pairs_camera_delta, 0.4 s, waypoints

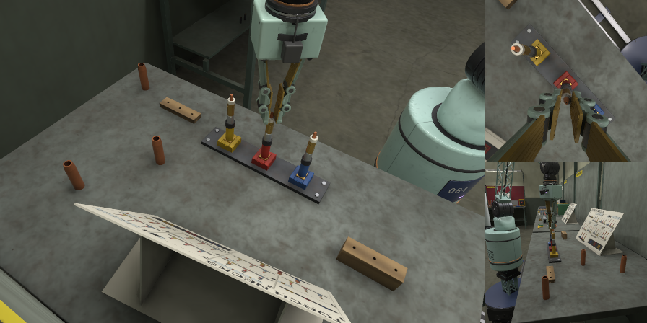R 68 -113 773, -6 64 76, 99 -7 14, 16. Base. Camera 699, 6 -64 -76

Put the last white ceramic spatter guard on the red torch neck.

position x=+0 y=+1 z=+1 rotation rx=+0.0 ry=+0.7 rz=+0.4 grip=+16 | base forward=+0 left=+0 turn_left=+0.0
